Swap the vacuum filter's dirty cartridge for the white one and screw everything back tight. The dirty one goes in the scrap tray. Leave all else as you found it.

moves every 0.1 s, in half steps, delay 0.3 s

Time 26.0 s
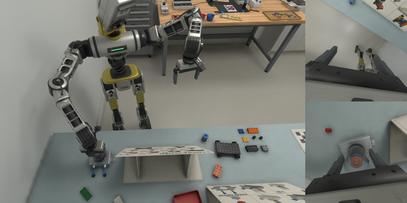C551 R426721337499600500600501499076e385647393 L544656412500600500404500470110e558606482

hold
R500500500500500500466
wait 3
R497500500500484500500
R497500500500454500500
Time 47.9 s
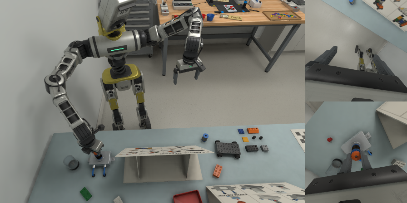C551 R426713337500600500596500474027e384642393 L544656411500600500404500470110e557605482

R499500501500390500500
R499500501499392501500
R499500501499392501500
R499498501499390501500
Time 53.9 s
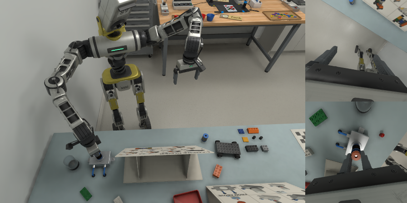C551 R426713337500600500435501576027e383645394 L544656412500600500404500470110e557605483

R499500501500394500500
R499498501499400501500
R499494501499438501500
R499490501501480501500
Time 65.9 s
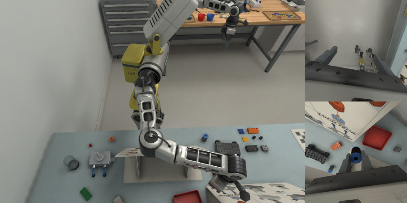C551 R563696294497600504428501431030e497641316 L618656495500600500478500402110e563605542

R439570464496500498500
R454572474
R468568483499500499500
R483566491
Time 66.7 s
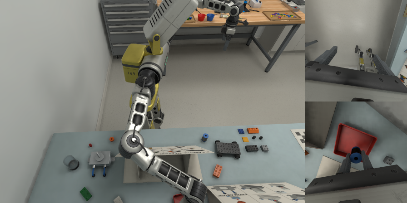C551 R539724281500600500429500430030e481646316 L618656495500600500478500402110e563605542

hold
hold
R500504500500500500522
hold
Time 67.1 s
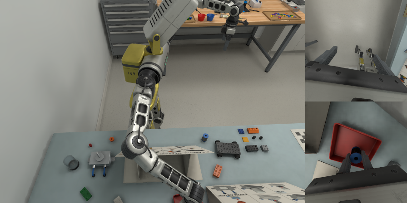C551 R539731281500600500429500430030e484647316 L618656496500600500478500402110e563605542

hold
hold
R501494501
R500474503500504500500
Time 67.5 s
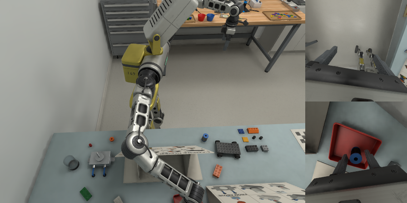C551 R539732281500600500429500430052e484647316 L618656495500600500478500402110e563605542

R500452503500510500500
R506442503500516500500
R517440506503522500505
R536434516506532503500
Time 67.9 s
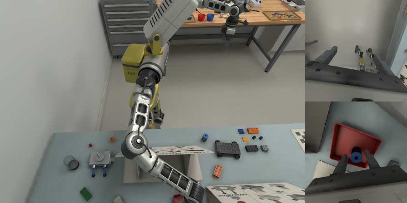C551 R539729281500600500428500431052e482647316 L618656495500600500478500402110e563605542

R555430528507540505500
R564430534508544506497e553484495 Le500500500
R566432537511548509500
R569434540512552510500
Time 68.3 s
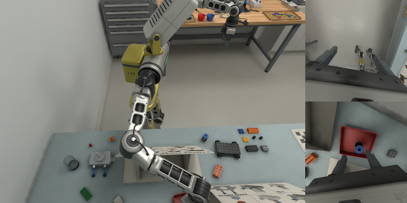C551 R543715283500600502417501445057e482646316 L618656495500600500478500402110e563605542

R570442547512556513500
R574448551511560515500
R574454557511562517500
R574468562508564517500
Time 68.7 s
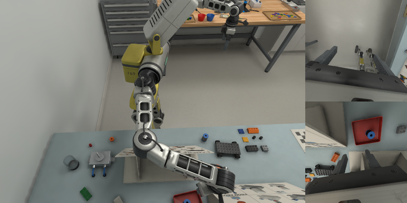C551 R558700292496599510402498478054e495642316 L618656495500600500478500402110e563605542

R572482569505568520500
R563502578502572520500e552488520
R550518584498576521500e535496514
R535530588495578521500e520506506
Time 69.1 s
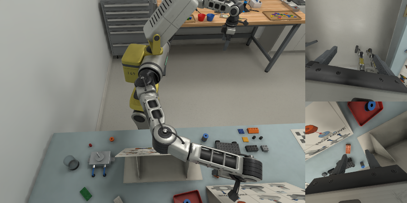C551 R575690304491597521404486525054e513638319 L618656495500600500478500402110e563605542

R523540590492582521500e506502503
R509544590489586521500e496502498
R496544590486588521500
R486546589485592522500
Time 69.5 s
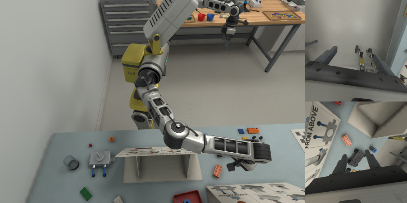C551 R586693323488596526436473572054e522637322 L618656495500600500478500402110e563605542

R482544587486596521500
R481542586486598521500
R477542581488598519500e510496505
R476544577488596519500
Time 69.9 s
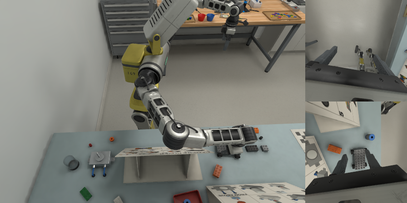C551 R586703343489597523500476597054e521638322 L618656495500600500478500402110e563605542

R477544567491592519500
R481540547494576517500
R488532528497554511500
R494518514500528506500
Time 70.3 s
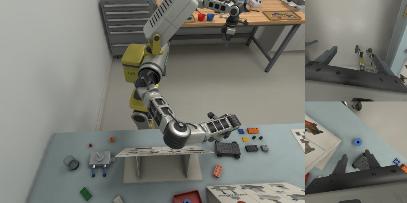C551 R582713361491597521568491572054e523637323 L618656495500600500478500402110e563606542

R500506503
hold
R500500500500500500500
hold
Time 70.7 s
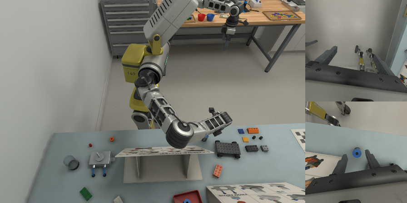C551 R579720368491597521593500538054e525639324 L618656495500600500478500402110e563606542

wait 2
R501520499
R501540499
R500548500
R500544500
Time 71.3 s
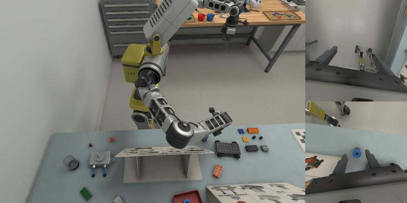C551 R579720368491597521593500538054e525639324 L618656495500600500478500402110e563606542

R499534499e511508506
R499524499
R500512500
R500504500
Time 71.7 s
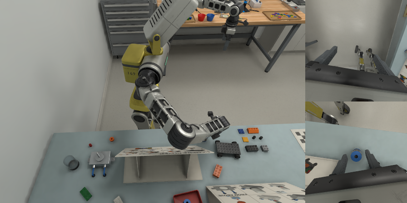C551 R579729368491597521593500538054e528643325 L618656495500600500478500402110e563606542

hold
hold
hold
hold
hold
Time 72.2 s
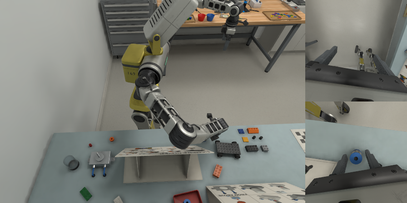C551 R579732368491597521593500538054e529644325 L618656495500600500478500402110e563606542

R500500500500500500464
hold
hold
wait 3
R500488500
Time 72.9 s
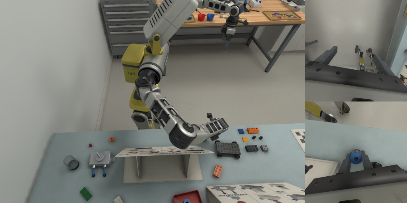C551 R579732368491597521593500538030e529644325 L618656495500600500478500402110e563606542

R501468501500502500500
R512446508500510500500
R530432518500516500500
R546424526500520500500
R557424529500524500500
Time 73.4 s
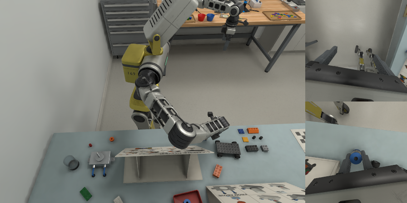C551 R579728368492597521593500536030e528642325 L618656495500600500478500402110e563606542

R560426532500524500500
R559428535500524500500
R559428535500524500500
R559428535500522500500e539464540
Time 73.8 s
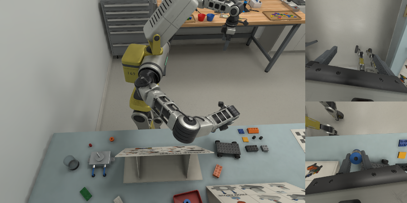C551 R590711374496597522598500520030e531636327 L618656495500600500478500402110e563606542

R553438530500520500500
R539456521500516500500
R524474514500510500500
hold
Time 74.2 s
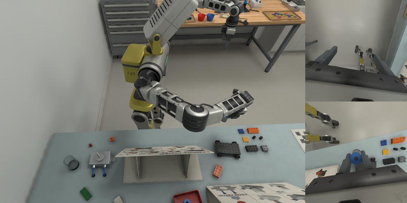C551 R603695382499597523600500503030e540629335 L618656495500600500478500402110e563605542

hold
hold
hold
hold
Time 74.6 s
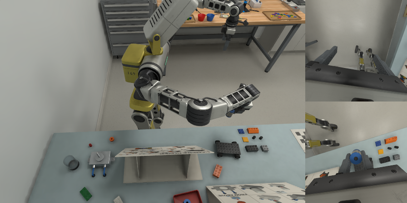C551 R607690384501597523600500496030e543626339 L618656495500600500478500402110e563605542

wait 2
B499500498
B496500492
R499500499 B491500483
B486500473
L499498499 B482501464
B478501457
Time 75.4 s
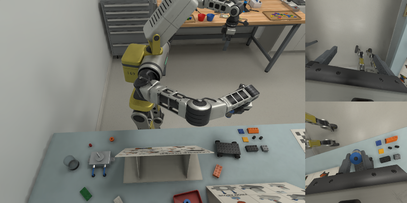C551 R606691383501597523600500495030e542626339 L618656494500600500477500403110e563605542

R499500499 L499500499 B475501450
B472501443
B468502436
L500500500 B465502431
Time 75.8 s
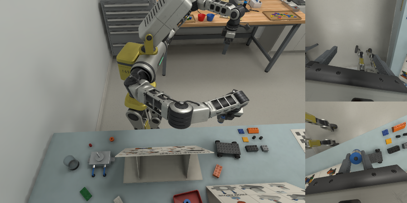C551 R591691373503597522599500485030e522626336 L615656483500600500467500406110e566605536

R499498501 L500500500 B464503427
B463503424
R500500500 B461503422
B460503421
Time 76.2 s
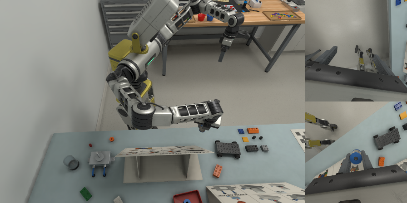C551 R561691360507597522594500466030e487626337 L606656463500600500449500414110e568605524

L499498501 B461503421
B461503422
B462502424
B464502427
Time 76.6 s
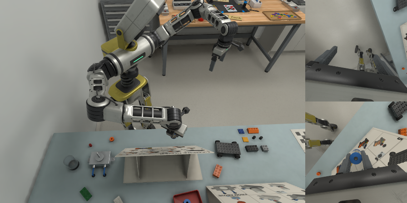C551 R522691352512597519583500445030e444626347 L590656441500600500430500429110e568605509

B466502431
B468502436
B471502442
B474502448
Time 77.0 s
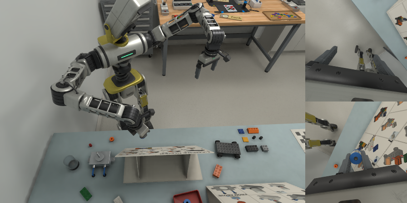C551 R483690353517597516568500427030e406626367 L570656423500600500415500447110e564605495

B478501456
R503500500 L501502501 B482500464
B487500472
L503500500 B491500481
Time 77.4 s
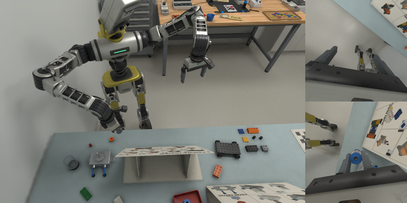C551 R453690361519597512553500415030e380626388 L552656414500600500407500464110e560605485

B495500490
R503500500 L503500500
hold
R501500499
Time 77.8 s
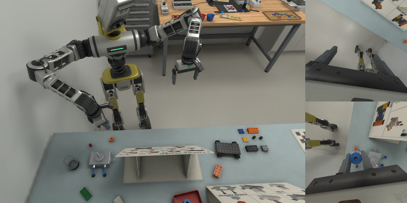C551 R440690366520597510545500411030e369626400 L542656411500600500404500472110e557605481

hold
hold
R492496483500506500500
R483494461500514500500
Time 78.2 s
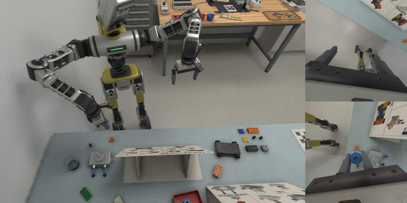C551 R439690366520597510545500411030e369626401 L542656410500600500404500473110e557605481

R477494442501520501500
R473494430501524501500
R471490421500528500500
R469488419499528499500
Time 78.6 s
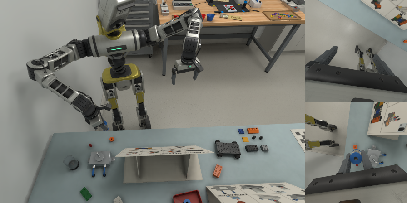C551 R437690362521597509540500408030e369626401 L542656410500600500404500473110e557605481

R469490431499524499500
R471496442497522500500
R482508462497516500500
R489518480499510501500
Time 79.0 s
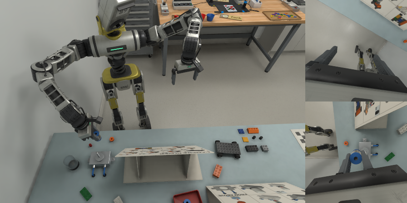C551 R431688346522597506521501402030e374629399 L542656410500600500404500473110e557605481

R495514491
hold
hold
hold
